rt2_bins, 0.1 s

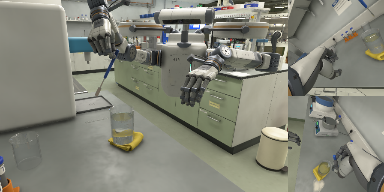R 585 -187 313, -7 29 -95, 98 19 -1, 0, tips 18 35 106, 19 55 108, 7 45 63, -10 43 57, -22 42 52. L 568 63 185, 36 -18 -91, -81 42 -40, 36, tips 15 -21 124, 21 -72 125, 4 -73 125, -12 -73 122, -28 -75 110. Camera 1181 73 402, -92 -24 -32, -26 97 1

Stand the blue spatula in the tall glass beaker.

0 126 144 130 134 130 128 254 128 128 128 128 128 128 128 128 128 128 128 128 128 128 128 128 128 128 128 128 128 159 128 128 128 128 128 128 128 128 128 128 128 128 128 128 128
